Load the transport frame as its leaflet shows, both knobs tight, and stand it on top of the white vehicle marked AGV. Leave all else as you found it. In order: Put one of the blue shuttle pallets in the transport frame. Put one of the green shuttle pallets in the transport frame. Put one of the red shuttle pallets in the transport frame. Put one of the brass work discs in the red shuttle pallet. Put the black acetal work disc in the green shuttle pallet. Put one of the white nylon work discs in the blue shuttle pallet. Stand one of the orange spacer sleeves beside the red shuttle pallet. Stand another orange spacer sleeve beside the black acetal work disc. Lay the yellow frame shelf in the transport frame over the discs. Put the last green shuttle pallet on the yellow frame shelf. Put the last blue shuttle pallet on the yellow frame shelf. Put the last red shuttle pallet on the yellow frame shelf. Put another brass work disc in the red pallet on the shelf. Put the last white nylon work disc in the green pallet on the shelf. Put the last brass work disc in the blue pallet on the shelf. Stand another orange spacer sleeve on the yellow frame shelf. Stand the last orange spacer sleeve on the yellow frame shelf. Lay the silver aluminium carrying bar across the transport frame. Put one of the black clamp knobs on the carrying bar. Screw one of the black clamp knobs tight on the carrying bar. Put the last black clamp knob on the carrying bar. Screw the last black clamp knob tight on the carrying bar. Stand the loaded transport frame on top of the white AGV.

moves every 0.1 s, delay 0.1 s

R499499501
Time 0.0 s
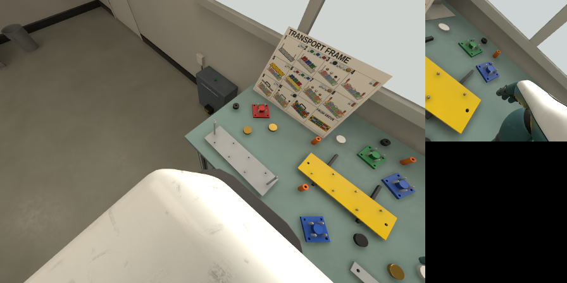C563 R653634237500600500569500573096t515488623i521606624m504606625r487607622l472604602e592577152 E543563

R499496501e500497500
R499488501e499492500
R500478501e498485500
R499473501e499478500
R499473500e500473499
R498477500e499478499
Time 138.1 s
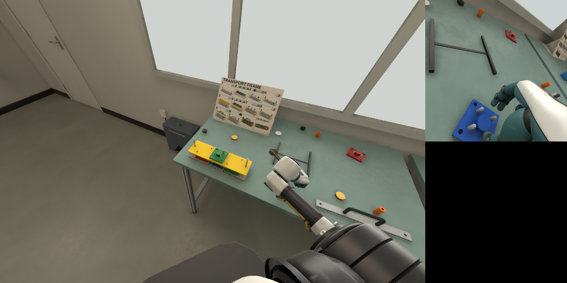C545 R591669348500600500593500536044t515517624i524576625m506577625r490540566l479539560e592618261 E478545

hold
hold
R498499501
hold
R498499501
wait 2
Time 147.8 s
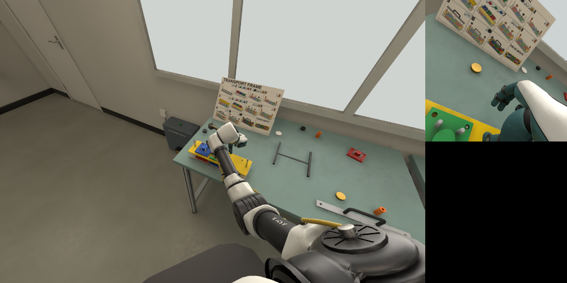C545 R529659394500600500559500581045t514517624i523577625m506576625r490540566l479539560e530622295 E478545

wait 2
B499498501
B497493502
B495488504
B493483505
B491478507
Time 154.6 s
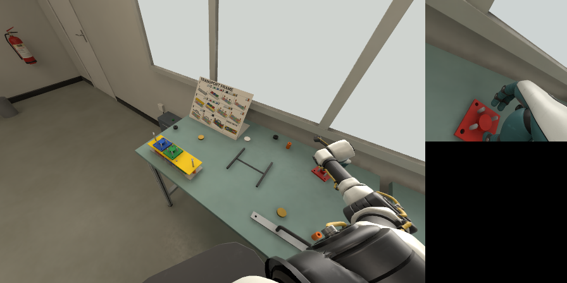C545 R648669372500600500585500552045t514517624i523577625m506576625r490540566l479539560e598602284 E478545

R499513499501500500500
R499518499
R499515499
R498513498
R498508498500500499500
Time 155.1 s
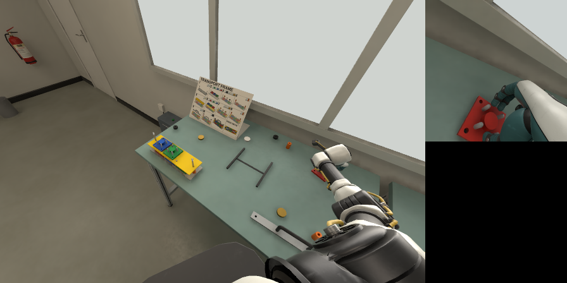C545 R648677372499600500585500552045t514517624i523577625m506576625r490540566l479539560e592606289 E478545

hold
hold
hold
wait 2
R499497498
hold
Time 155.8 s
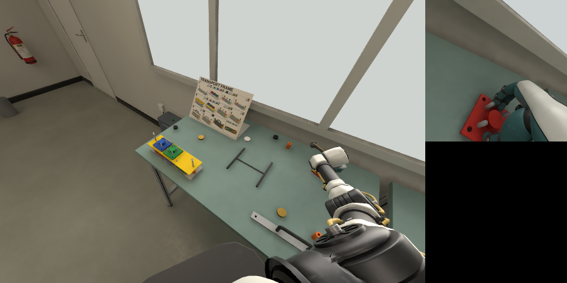C545 R648679372500600500585500552045t514517624i523577625m506576625r490540566l479539560e591606289 E478545

hold
hold
Rt501512500i500489500m500489500
hold
Rt500511500i500489500m500490500
Rt500506499i500499500m500498499r500500499l500500499
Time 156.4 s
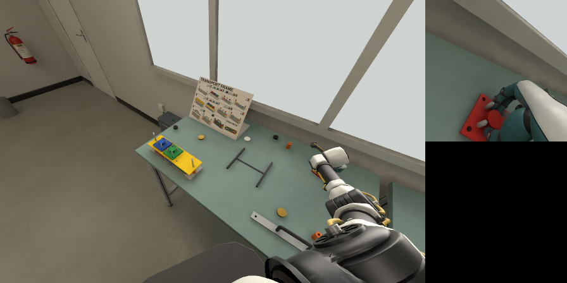C545 R648679372500600500585500552028t515525625i523567625m506567626r490540566l479539560e591606289 E478545

Rt501516495i499495498m500495497r500500497l500500498
Rt503525491i499491496m499491495l501500497
R498493499t502522492i499490497r500500497
R498484499t502524492i499486497m499487496r500500497l501501497
R489478500500499500500r500500497
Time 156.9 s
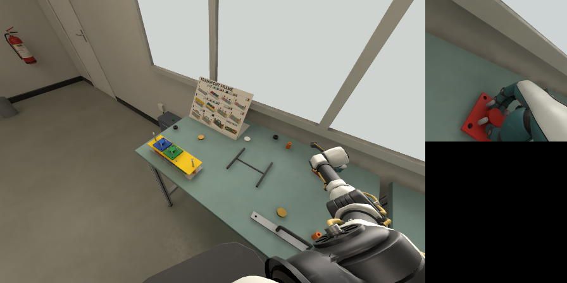C545 R648677372500600500585500552023t515529623i523567625m506567624r490540562l479539556e593605287 E478545

R472478504500497500500t502525491i499485496m500486495r500500497l500500498
R455484508500496500500t503527490r500500497l500500498
R445487512500495500500t502524491i499487496m500488495l500500498
R440491513500494500500t502522493i498489497m499489496r500501498l500501498
R439491514500494500500t502520494i498490497m499490497r500501498l500501498
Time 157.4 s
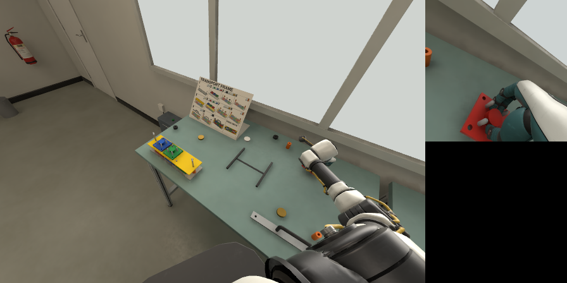C545 R627670377501600501581499558023t515529624i524566625m507566625r490540558l479540553e594608282 E478545

R440491513500494501500t502519494m499491497
R440491513500494501500t502518494i499491497r499501499l500501499
R441491513500493500500t502517495m500492497l500501499
R440492513500493500500i500492498r500502499
R439491513500494500500t502518495i499491498
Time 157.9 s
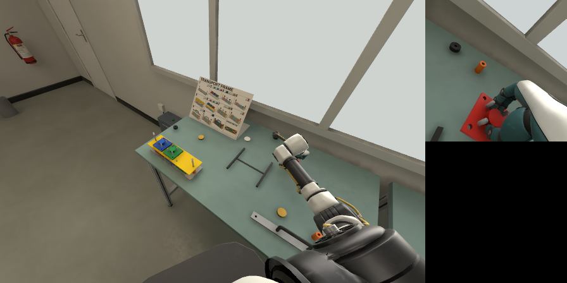C545 R596666384500600501574499567023t515528624i523566625m507566625r490542557l478541551e581617285 E478545

R440492513499494500500
R440491514500494500500
R441491513500494500500
R440491513500494500500
R440491512500494500500
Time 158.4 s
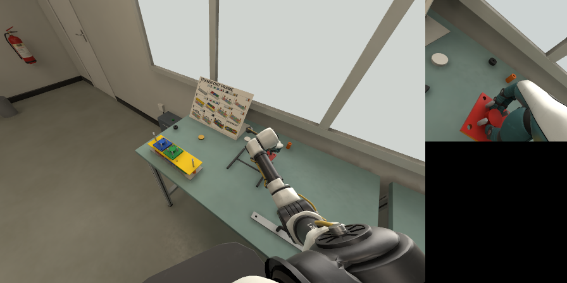C545 R567662390501600500567499574023t515528624i523567625m507566625r490543556l478541551e558623291 E478545

R441492512500494500500t501517495m499492497r499501500
R442491512500494500500
R449492511500494501500
R459493509500495501500
R473495505
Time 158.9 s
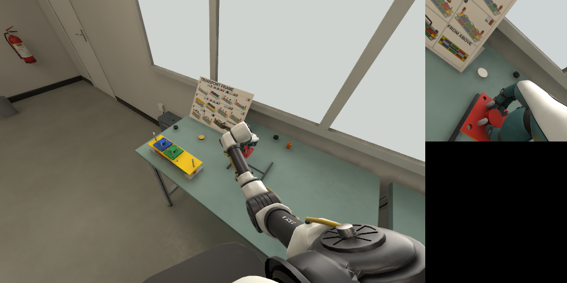C545 R540659397500600500559500581023t515528624i523567625m506566625r490543556l478541551e537622297 E478545

R487496501501499500500
hold
hold
hold
hold
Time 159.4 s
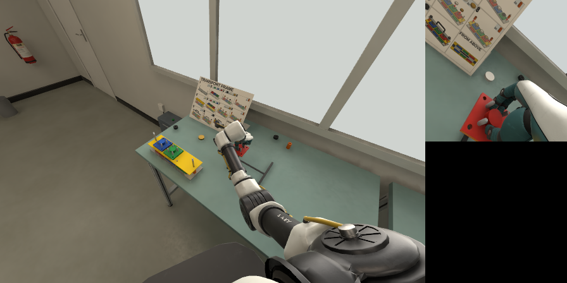C545 R537659397500600501558499581023t515528624i523567625m506566625r490543556l478541551e535621297 E478545

hold
R500498499
R500499499
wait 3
B500502499
B500510496
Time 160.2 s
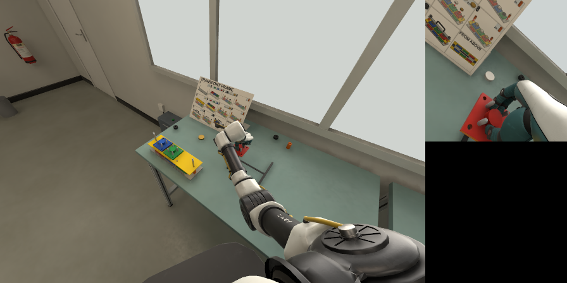C545 R537659397500600501558500581023t515528624i523567625m506566625r490543556l478541551e535621297 E478545

B500522492
B500534488
B500545485
B501553481
B501560479
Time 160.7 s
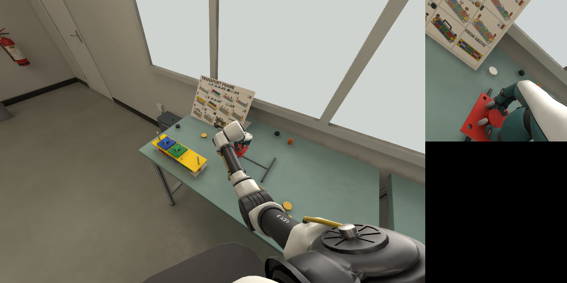C545 R535659397500600501558499581023t515528624i523567625m506566625r490543556l478541551e533621297 E478545

B501564477
B501566477
Rt500516495i500492498 B502565476
B502561478
B501557480
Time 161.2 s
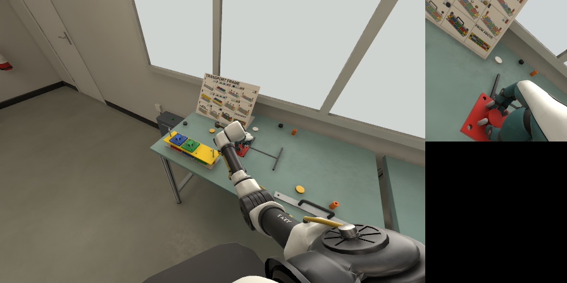C545 R537659398500600501558499581023t515528624i523566625m506566625r490543556l478541551e535621298 E478545

B500549483
B500539486
B500528490
B500516494
hold
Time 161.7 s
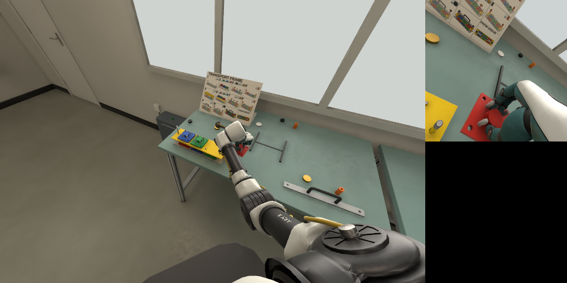C545 R538659398500600501559499581023t514528624i524566625m506566625r490543556l478541551e537621299 E478545

Rt502517495
hold
hold
hold
hold
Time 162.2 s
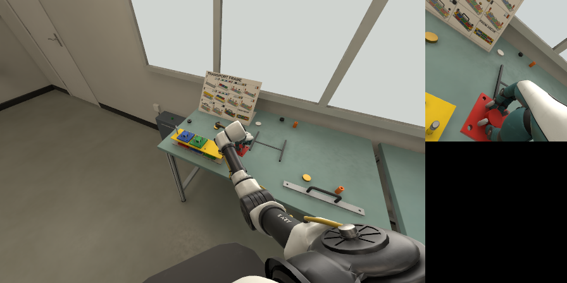C545 R537659397500600501558500581023t515528624i524566625m506566625r490543556l478541551e534621297 E478545

hold
hold
hold
hold
R494492507
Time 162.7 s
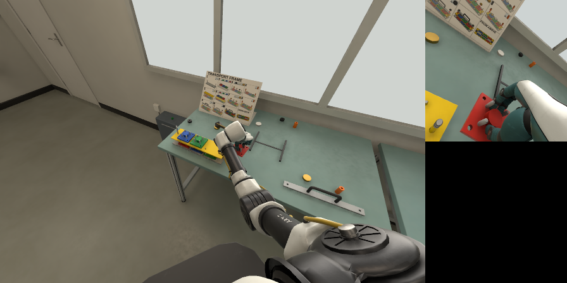C545 R537659397500600501558500581023t515528624i524566625m506566625r490543556l478541551e535621297 E478545

R486486516500499500500
R478478529500497500500
R474476535500497500500
R471476536501497500500
R470481531501497500500
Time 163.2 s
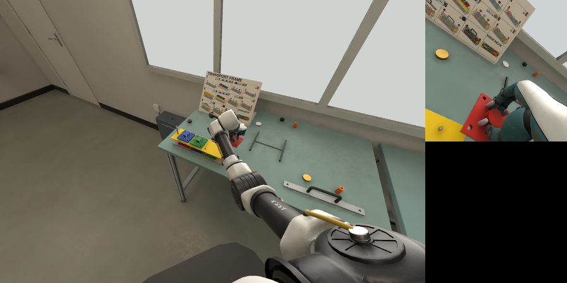C545 R528652410500600500556500583023t515528624i524566625m506566625r490543556l478541551e528612307 E478545

R468486524501496500500
R459494510500495500500
R452503494500494500500
R456514477501494500500
R468520468501496500500
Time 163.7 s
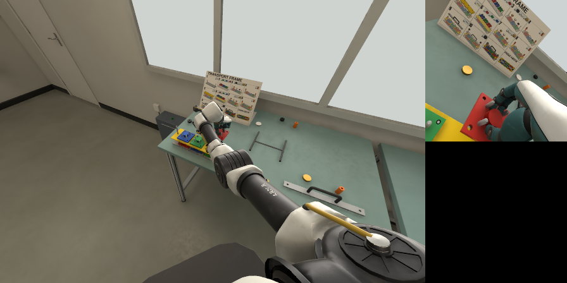C545 R507651414500600500548500588023t515528624i524566625m506566625r490543556l478541551e514599314 E478545

R480520469500497500500
R487513478500498500500
R494506489
hold
hold
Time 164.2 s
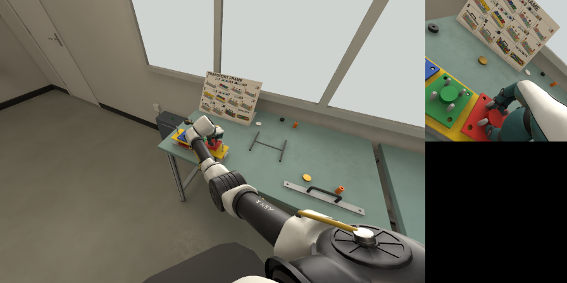C545 R500658406500600501545499589023t515528624i524566625m506566625r490543556l478541551e512608306 E478545

hold
R500503498
R500509497501501500500
R500511497501502500500
R499508498
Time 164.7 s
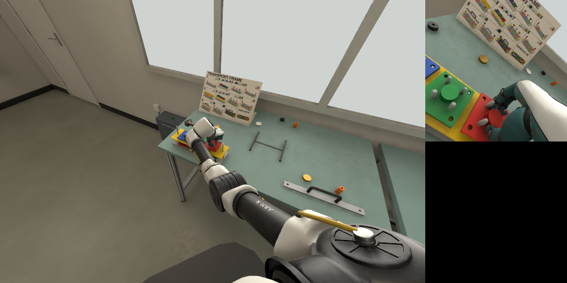C545 R500661405500600501546499589023t515528624i524566625m506566625r490543556l478541551e512608305 E478545

R499506499t503517495i499491497m499491496
R499506499
hold
Rt502518494
Rt502520493i499490497
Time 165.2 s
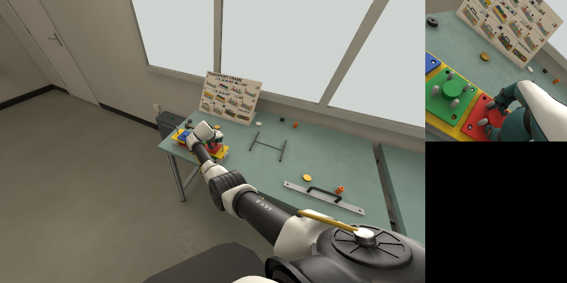C545 R500664405500600501547499588023t515528624i523566625m506566624r490543556l478541551e512608306 E478545

Rt502521493m500491496
Rm500490496
Rt501511497i499495498m500495498
R500498498t500499500i499500500m499500500
Rt500498500i500502500m499502500
Rt500496500i500504500m500504500
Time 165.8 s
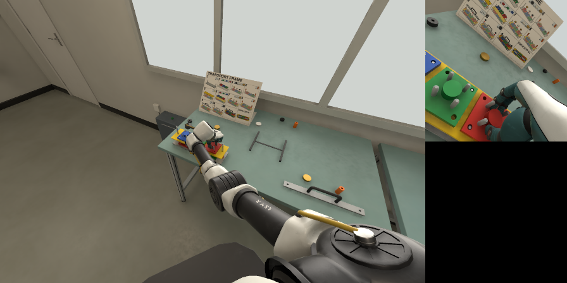C545 R500664405500600501547499588025t515527624i523567625m506567625r490543556l478541551e512608306 E478545

Rt500489500i501511500m500511500r500499502l500499501
Rt500488500i501514500m500514500r500498506l501497503
Rt500491500i501514500m500513500r500499504l501498505
Ri500504500m500504500r500497504
Ri500499500m500499500r500498504l500500502
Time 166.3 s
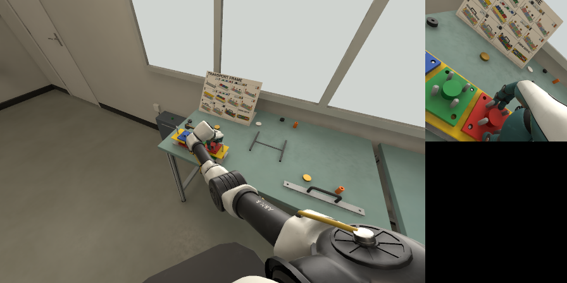C545 R500664405500600501547499588053t515515624i524583625m506582625r490542561l479539555e512608306 E478545

Ri500496501m500497501r500499505l500500502
R499494499
R499488499i500499500l501500502
R506479498
R518473496l500500502
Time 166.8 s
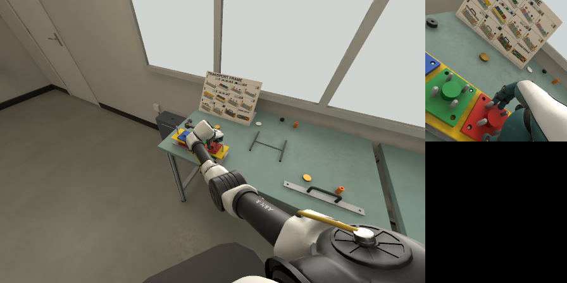C545 R500661405500600501547499589051t515514624i524579625m506579626r490540566l479539558e512608305 E478545

R533468494
R544465493
R550464493
R552463492
R553466491
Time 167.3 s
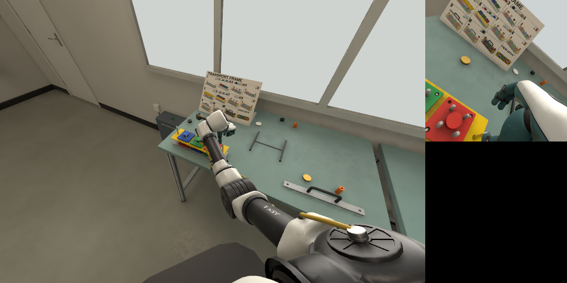C545 R520645403500600502547499588051t515514624i524579625m506579626r490540566l478539559e526616303 E478545

R554470490
R556477488
R559484486
R560491484499501500500
R559495483
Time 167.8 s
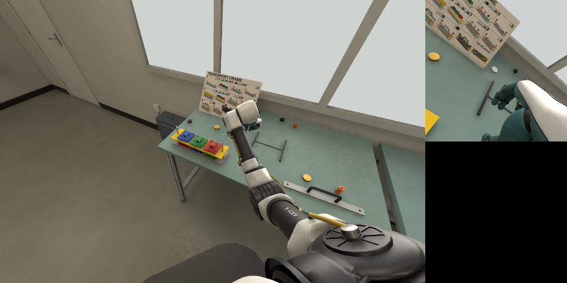C545 R549634398500600502546499589051t515514624i524579625m506579626r490540566l478539559e552618301 E478545

R559497481
R558498478
R557500476
R557504474
R553512475
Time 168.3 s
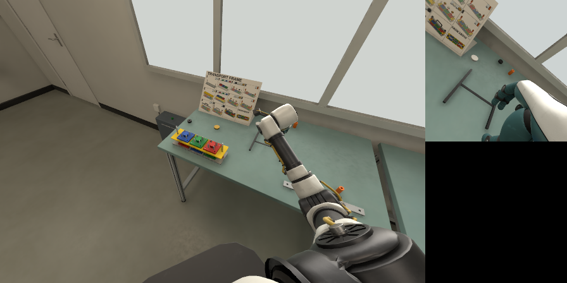C545 R579635388500600501547499588051t515514624i524579625m506579626r490540566l478539559e590609288 E478545

R548521475
R543530476
R539536477
R537541477
R537543477499500500500
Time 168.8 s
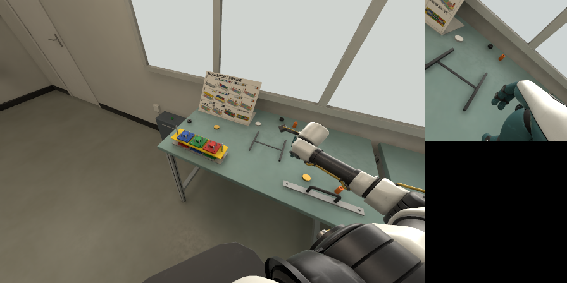C545 R602649376500600501547499588051t515514624i524579625m506579626r490540566l478539559e613584276 E478545

R537542477
R536541478
R532536480
R525529483
R516518489
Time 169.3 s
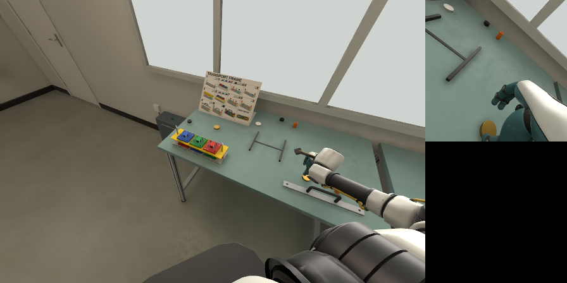C545 R620670366499600500547500588051t515514624i524579625m506579626r490540566l478539559e612590268 E478545

R506507495
hold
hold
hold
hold
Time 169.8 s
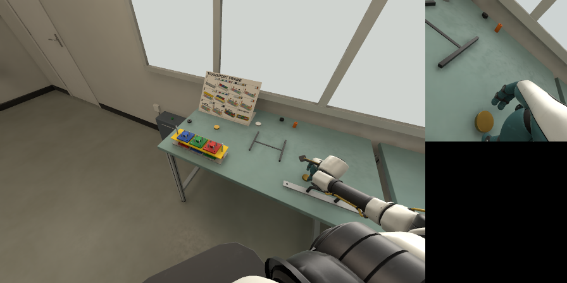C545 R623674364500600500547500588051t515514624i524579625m506579626r490540566l478539559e612592267 E478545

R498498500
hold
hold
hold
R499507500500501499500
R499516500
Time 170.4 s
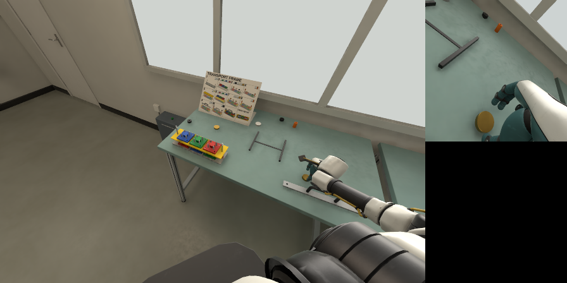C545 R623675364500600500547500588051t515514624i524579625m506579626r490540566l478539559e611594267 E478545

R498519500
R499513500
R499505500
R499500499
hold
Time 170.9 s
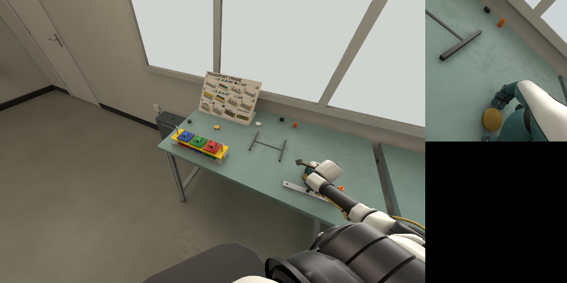C545 R623681364500600500548500588051t515514624i524579625m506579626r490540566l478539559e605602267 E478545

hold
hold
Rt500512500i500488500m500489499
Rt500508500i500496500m500496499r500500499
Rt500503500i500497500m500496500r501500500
Ri500499500m500496500r501500500
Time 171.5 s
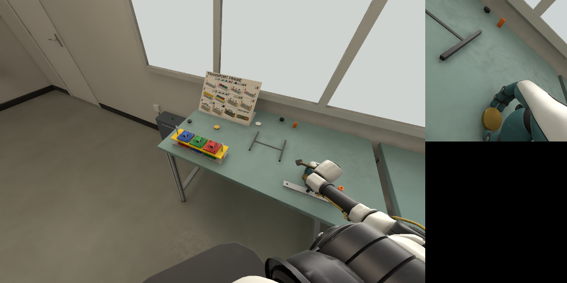C545 R623681364500600500548500588037t515521624i524573625m506573625r490540566l478539559e605602267 E478545

Ri500500501m500496500
Ri500501500m500498500r499500500
Rt501512499i499495499m500496499r499500499l501500499
Rt501520496i499490497m500492497r500500497l501500497
R499493500t501515498i499493499m500494498r500500497
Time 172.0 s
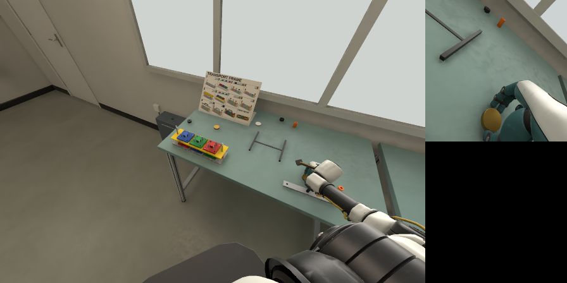C545 R623681364500600500548500588035t515522624i523572625m506571625r490540566l479539559e605602267 E478545

R498484500t501515496i499492498m500492497r500500497
R493471506t501518495i499491498m500490496r500500497l501501497
R483461514t502521494i499490498m500489496
R474454522t502524493i499489497m500488496r500500497
R468451526t502526492i499487497m500487496r500500497l500500498
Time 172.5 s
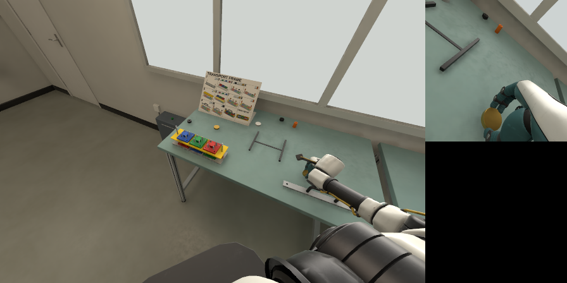C545 R618669368501600500548499588033t515523624i523571625m506570625r490540561l479540554e611591270 E478545

R466450528t502527491m500486495l500500498
R465449529t502527492r500501497
R466450529t502525492m499487495l500501499
R466451529t502524493i498488497l500501499
R463453530t502522494i498489498m499489496r499501499
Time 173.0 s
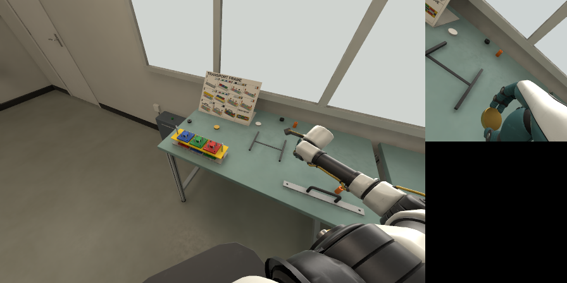C545 R602645382501600500548500588032t515523624i524571625m506570625r491541557l479540552e605595281 E478545

R458459531t502521494i498490497l500501499
R452469531t502520495i499490498m500490497r499501499
R446479531t502519495r500502499
R441488529
R439495526i499491498
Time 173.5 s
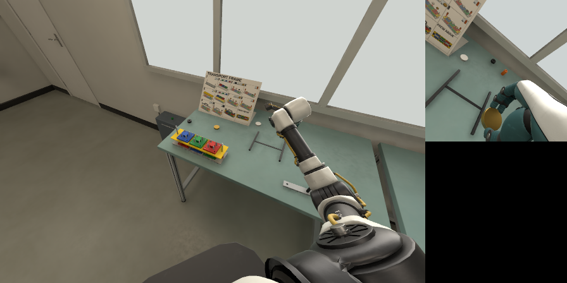C545 R579629397500600500548500588033t515523624i524571625m506570625r490543556l478542551e572610302 E478545

R437498522
R437498517
R438499513
R437503509
R437510506
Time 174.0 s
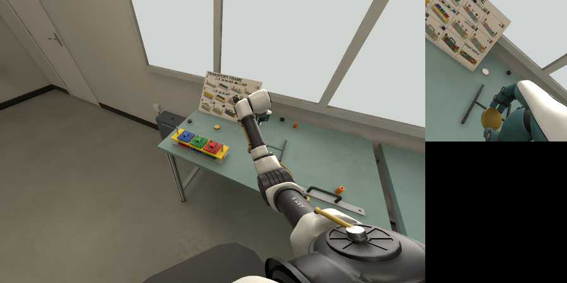C545 R548630407501600500548500588033t515523624i524571625m506570625r490543556l478542551e540610311 E478545

R438518502
R441525498
R444531495
R448533495
R450533495
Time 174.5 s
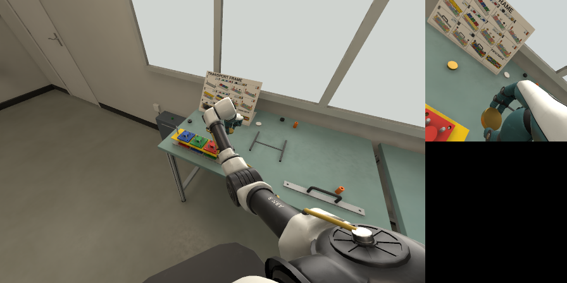C545 R518642408501600500548500588033t515523624i524571625m506570625r490543556l478542551e520609308 E478545

R456528495
R465521495
R479511496
R491504497
hold
